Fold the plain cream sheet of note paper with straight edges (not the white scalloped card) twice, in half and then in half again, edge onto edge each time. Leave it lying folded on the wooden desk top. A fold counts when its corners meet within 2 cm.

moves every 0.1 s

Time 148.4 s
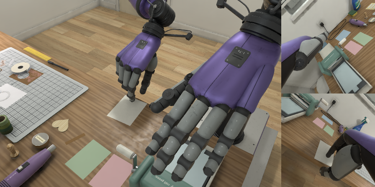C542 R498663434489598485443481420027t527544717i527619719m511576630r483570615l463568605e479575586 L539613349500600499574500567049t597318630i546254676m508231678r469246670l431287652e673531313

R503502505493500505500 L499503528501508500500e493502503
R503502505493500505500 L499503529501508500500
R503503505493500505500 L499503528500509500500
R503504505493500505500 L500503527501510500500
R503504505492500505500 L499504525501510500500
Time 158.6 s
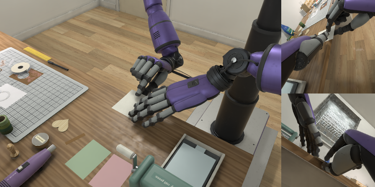C542 R501669439445537425478407470000t526564718i528599720m511576630r483571615l463569604e513597591 L538677409497600496600503492051t597318630i547249670m508232678r469246670l431287652e664567334

Rt500504500i501494500
Rt499505500i500494500
Rt500505500i500494500
Rt500505500i501494499
Rt500506500i501494499
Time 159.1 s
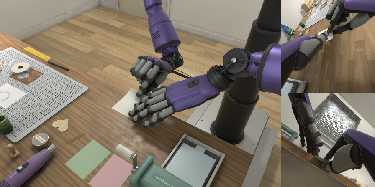C542 R501669439445537425478407470000t526569718i529593721m511576630r483571615l463569604e513597591 L538677409497600496600503492051t597318630i547249670m508232678r469246670l431287652e664567334

Rt500507499
Rt500505498i501493498
Rt501511496i502487496m500500496r500500496l500500497
Rt502516494i503482494m500499494r500500495l501500495
Ri503482494r500500495l501501495
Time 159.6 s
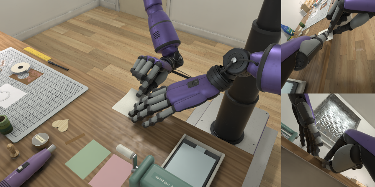C542 R501669439445537425478407470000t526569718i529592720m511576625r483570611l463569600e513597591 L538677409497600496600503492051t597318630i547249670m508232678r469246670l431287652e664567334

Rt501517495m500500494r500500495l501501496
Rm500500494r500501495l501501496
Rm500500495r500501495l501501496
Rm500500495r499501495l500501496 Lm500502503
Rm500500495r499501495l500501496 Le494499501
